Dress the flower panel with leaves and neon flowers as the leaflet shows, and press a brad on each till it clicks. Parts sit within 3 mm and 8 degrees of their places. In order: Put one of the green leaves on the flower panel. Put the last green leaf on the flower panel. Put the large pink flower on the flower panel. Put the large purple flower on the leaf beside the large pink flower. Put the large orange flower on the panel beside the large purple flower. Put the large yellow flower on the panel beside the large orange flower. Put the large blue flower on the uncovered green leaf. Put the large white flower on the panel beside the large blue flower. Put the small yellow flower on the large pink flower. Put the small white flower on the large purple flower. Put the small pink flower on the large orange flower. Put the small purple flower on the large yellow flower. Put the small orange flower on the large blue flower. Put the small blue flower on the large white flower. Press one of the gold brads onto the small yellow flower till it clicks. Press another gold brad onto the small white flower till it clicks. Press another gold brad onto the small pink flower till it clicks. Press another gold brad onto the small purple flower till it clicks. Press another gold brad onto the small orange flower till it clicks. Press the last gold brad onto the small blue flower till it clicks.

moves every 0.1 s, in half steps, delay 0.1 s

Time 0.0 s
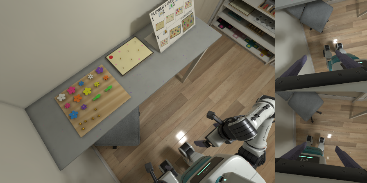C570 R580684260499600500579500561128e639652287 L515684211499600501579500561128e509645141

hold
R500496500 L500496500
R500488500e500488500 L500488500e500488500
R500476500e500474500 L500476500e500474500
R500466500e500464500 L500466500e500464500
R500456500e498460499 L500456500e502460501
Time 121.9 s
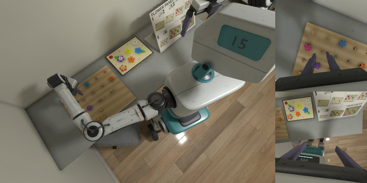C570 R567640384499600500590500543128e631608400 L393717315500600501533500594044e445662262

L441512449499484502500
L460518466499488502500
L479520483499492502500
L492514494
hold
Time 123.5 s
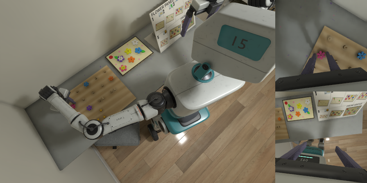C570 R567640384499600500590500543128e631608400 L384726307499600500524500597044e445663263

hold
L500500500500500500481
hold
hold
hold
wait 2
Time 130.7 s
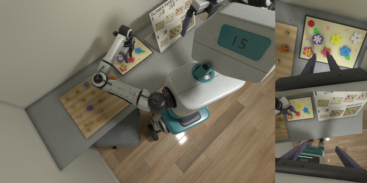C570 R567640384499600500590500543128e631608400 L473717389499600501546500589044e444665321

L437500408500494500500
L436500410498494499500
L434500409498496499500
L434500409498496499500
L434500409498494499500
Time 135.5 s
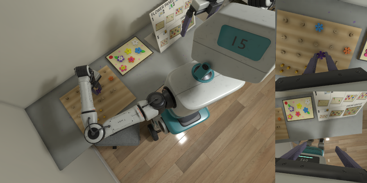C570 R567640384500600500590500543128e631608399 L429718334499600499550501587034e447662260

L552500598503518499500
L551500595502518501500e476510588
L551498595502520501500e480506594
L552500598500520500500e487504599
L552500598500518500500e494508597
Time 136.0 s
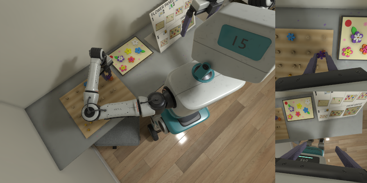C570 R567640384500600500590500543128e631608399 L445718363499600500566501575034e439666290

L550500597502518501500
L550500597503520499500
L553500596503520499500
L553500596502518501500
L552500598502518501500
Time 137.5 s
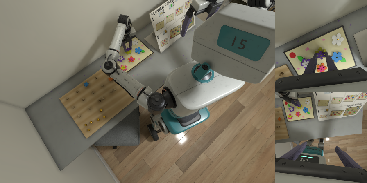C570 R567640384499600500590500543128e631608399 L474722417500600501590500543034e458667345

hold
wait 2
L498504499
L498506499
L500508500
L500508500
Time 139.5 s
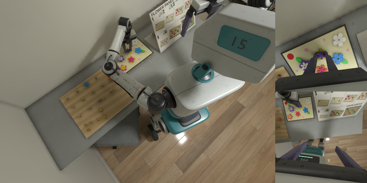C570 R567640384499600500590500543128e631608399 L474726417500600501590500543034e457669345

L500500500
hold
hold
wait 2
L500480500
L498462495
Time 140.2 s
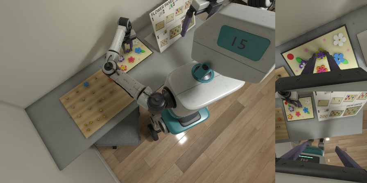C570 R567640384499600500590500543128e631608399 L474726417500600501590500543044e457669345

L487456473
L474464448499498502500
L462478425500496500500
L456490410
L452498402498498499500
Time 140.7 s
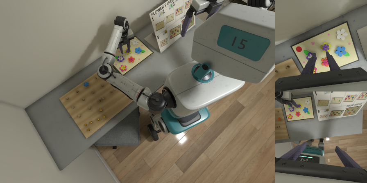C570 R567640384499600500590500543128e631608399 L469717407499600501590500544044e451666336

L453498400498498499500
L453500400498498499500
L452500402498498499500
L452500402498496499500
L452502402
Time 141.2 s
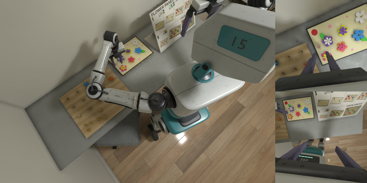C570 R567640384499600500590500543128e631608399 L456716381499600502589500546044e440667309

L458508413498498499500
L465512429498498499500
L475518451
L486520472
L496516490
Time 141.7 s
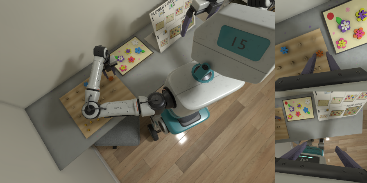C570 R567640384499600500590500543128e631608399 L445719359500600501588500548044e439666285

L499506497
hold
hold
hold
L499512502
L499526502
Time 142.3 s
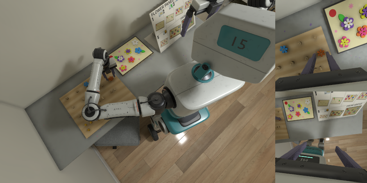C570 R567640384499600500590500543128e631608399 L445721358500600501588500548044e439667284

L499526502
L500518500
L500510500
L500506500
hold
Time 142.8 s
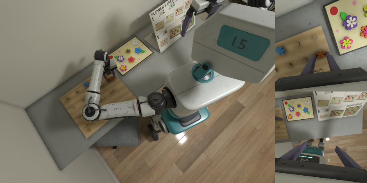C570 R567640384499600500590500543128e631608399 L445726358500600501588500548044e439668284

hold
L500500500500500500481
hold
hold
hold
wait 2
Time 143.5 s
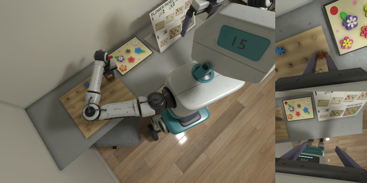C570 R567640384499600500590500543128e631608399 L445726358500600501588500548034e439668284

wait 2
L500482500
L503462503500498500500
L519456523500494500500e496488531
L536464543500490500500
L553478566500488500500
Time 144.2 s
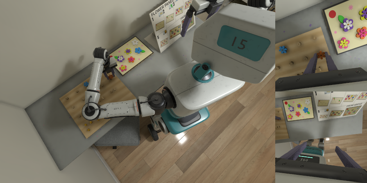C570 R567640384500600500590500543128e631608399 L447720360500600501587500550034e439666287

L565492577500486500500
L567498583500486500500
L567500583500486500500
L566500584500486500500
L566500584502486501500
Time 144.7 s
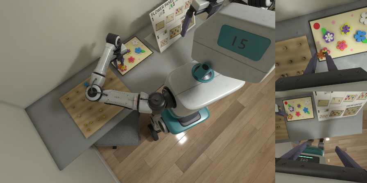C570 R567640384500600500590500543128e631608399 L463717381499600500580501560034e441667311

L566498584503488499500
L567498583503488499500
L567500583502486501500e546486582
L565502582502486501500e552490578
L560504575502488501500e552496567
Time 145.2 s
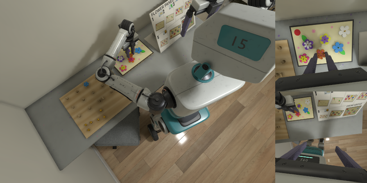C570 R567640384500600500590500543128e631608399 L483717406499600499570501571034e455665341

L551508565503488499500
L535512545503490499500
L520516526502494501500
L508516512
L503512503
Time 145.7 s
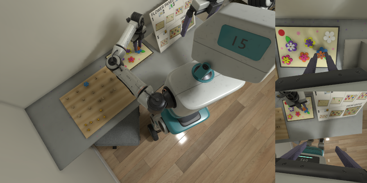C570 R567640384500600500590500543128e631608399 L493720418499600500564501577034e463665351

L500506500
hold
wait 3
L500502500
L500506500
L502508501
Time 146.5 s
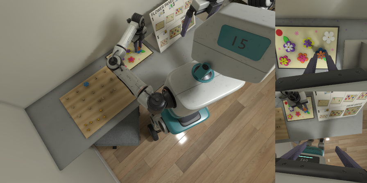C570 R567640384499600500590500543128e631608400 L494721419499600500564500577034e463666351

L502508501
L500508500
L499508502
L499508502
L500508500
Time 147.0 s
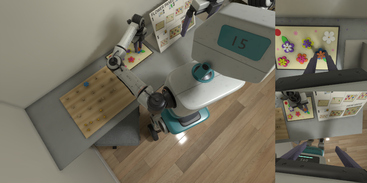C570 R567640384499600500590500543128e631608400 L494723419499600500564500577034e463667351

L500504500
hold
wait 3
L500502500
L500504500500500500515
L500504500500500500510
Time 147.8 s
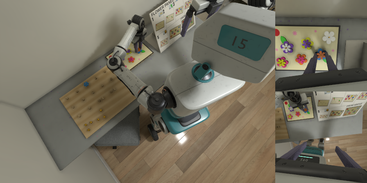C570 R567640384499600500590500543128e631608400 L494725419499600500564500577034e463668351

L500502500
hold
hold
hold
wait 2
L500480500
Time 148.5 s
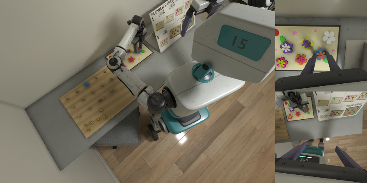C570 R567640384499600500590500543128e631608400 L494725419499600500564500577044e463668351

L494462498
L474460480500498500500
L450472459500494500500
L428484444500494500500
L416494436500496500500
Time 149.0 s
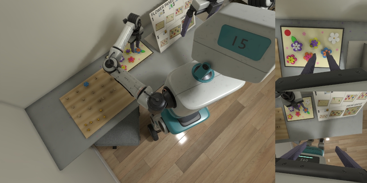C570 R567640384499600500590500543128e631608400 L486717413499600501562500578044e459665347

L414500431498496499500
L414500431498494499500
L411500432498494499500
L411500432498496499500
L413500433498496499500
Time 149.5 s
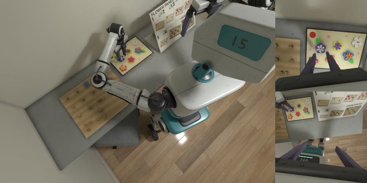C570 R567640384499600500590500543128e631608400 L462717395499600501558500581044e445666325

L413502433500494500500
L414502431499494502500
L414500431499496502500
L414500431498496499500
L414500431498494499500
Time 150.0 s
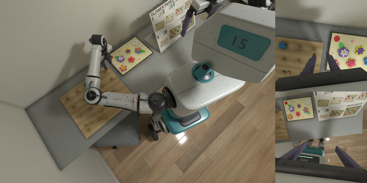C570 R567640384499600500590500543128e631608400 L439717376499600501555500584044e439666304

L411500432499494502500
L411500434499496502500
L412500435499496502500
L414502436499494502500
L423508441500494500500
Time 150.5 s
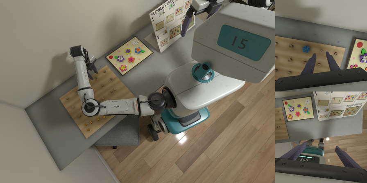C570 R567640384499600500590500543128e631608400 L415717358499600500551500586044e439665290

L435512449500496500500
L455516464499496502500
L475518481
L490512492
hold
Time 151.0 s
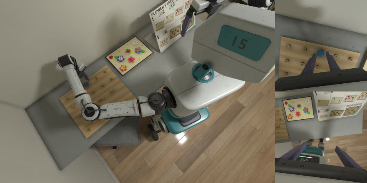C570 R567640384499600500590500543128e631608400 L402721348500600500548500588044e439666284

hold
hold
hold
L498514499
L498526499
L498526499
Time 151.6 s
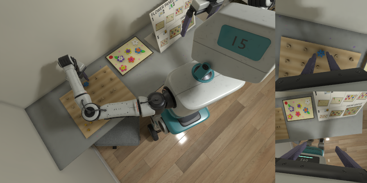C570 R567640384499600500590500543128e631608400 L401722348499600500548500588044e439666284

L499518502
L500510500
L500504500
hold
L500500500500500500481
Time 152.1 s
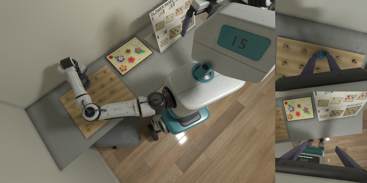C570 R567640384499600500590500543128e631608400 L401726348499600500548500588044e439667284

hold
hold
hold
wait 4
L500482500
L504462502
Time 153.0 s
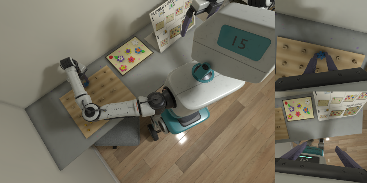C570 R567640384499600500590500543128e631608400 L401726348499600500548500588034e439667284

L521460522500496500500
L543470546500494500500
L560484564498494499500e495494537
L570494575
L573498579500496500500
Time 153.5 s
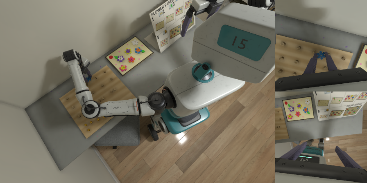C570 R567640384500600500590500543128e631608399 L409718356499600500545500589034e439665289

L574500577500494500500
L574500577501494498500
L574502577501494498500
L573502579503494499500
L573500579502494501500
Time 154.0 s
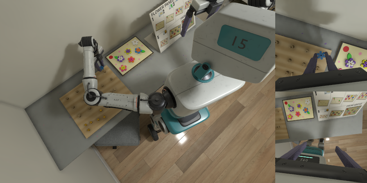C570 R567640384500600500590500543128e631608399 L430718378499600499540501592034e439666305

L573498580500494500500
L573500580500494500500
L573502579503494499500
L573500579503494499500
L571500578500496500500
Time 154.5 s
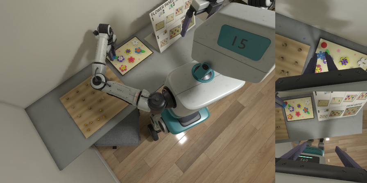C570 R567640384500600500590500543128e631608399 L452718401499600500534500594034e448667330

L571502578500496500500
L573502579502494501500
L573500579502494501500
L573498579502494501500
L573500579502494501500
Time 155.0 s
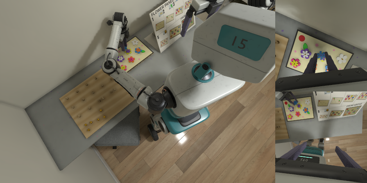C570 R567640384500600500590500543128e631608399 L470719420500600499530501595034e460665348

L566504571502494501500
L555506560502496501500
L539510542502496501500
L521514526
L508514512
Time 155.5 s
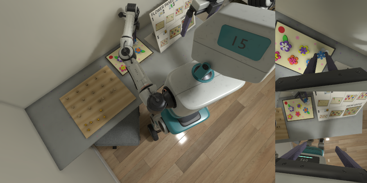C570 R567640384500600500590500543128e631608399 L486720437499600499525501597034e481662363

L503512503
hold
hold
L500500500
hold
hold
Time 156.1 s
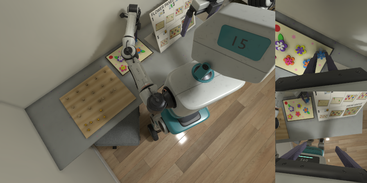C570 R567640384499600500590500543128e631608400 L487722439499600500525501597034e483663364

L500502500
L498506499
L498508499
L498506499
L500506500
L500508500
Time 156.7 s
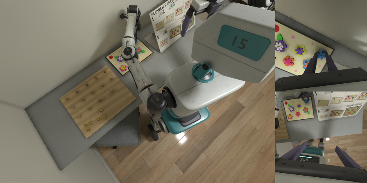C570 R567640384499600500590500543128e631608400 L487724439499600500525501597034e483664364

L500510500
L500510500
hold
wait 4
L500502500
L500504500500500500515
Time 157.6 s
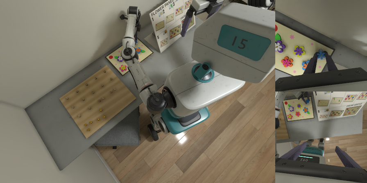C570 R567640384499600500590500543128e631608400 L487726439499600500525501597034e483665364

L500504500500500500510
hold
hold
hold
hold
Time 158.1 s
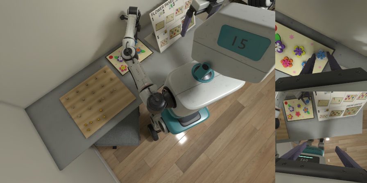C570 R567640384499600500590500543128e631608400 L487726439499600500525501597049e483665364

hold
hold
L500480500
L497462497500500500482
L490462472
L476472442
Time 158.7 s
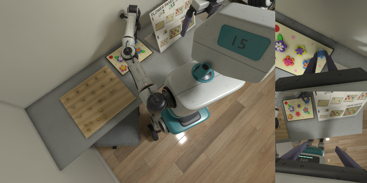C570 R567640384499600500590500543128e631608400 L487722439499600500525500597026e483663364

L464486415
L461494401
L462498395
L461500397
L458500398
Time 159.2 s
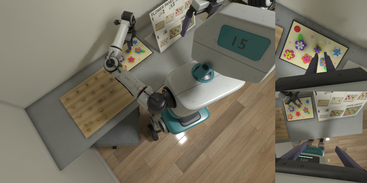C570 R567640384499600500590500543128e631608400 L478718417499600501525500597026e458666346

L458500398
L459500396
L459502396
L459502396
L458500398
